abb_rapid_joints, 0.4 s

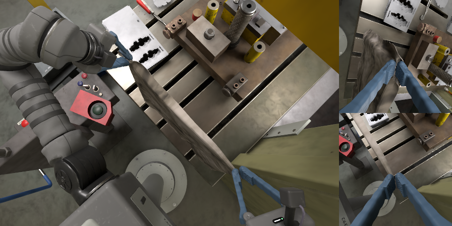R joints 143 46 -91 122 153 -81 -142, 345 -45 465, 26 49 -83, 91 -40 5, 2. L joints 131 81 -75 127 -132 150 -92, 342 389 416, 42 3 -91, 89 17 42, 2. Camera 259 110 947, 13 14 -98, 74 -68 0
T_ROB_R: MoveAbsJ [142.8,46.0,-91.0,122.0,153.3,-81.1,-142.0], vmax, fine, tool0;
T_ROB_R: g_MoveTo 1.5;
T_ROB_L: MoveAbsJ [130.6,81.2,-75.0,127.4,-131.5,150.0,-91.9], vmax, fine, tool0;
T_ROB_L: g_MoveTo 1.6;

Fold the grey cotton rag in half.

T_ROB_R: g_MoveTo 3.5;
T_ROB_L: g_MoveTo 1.1;
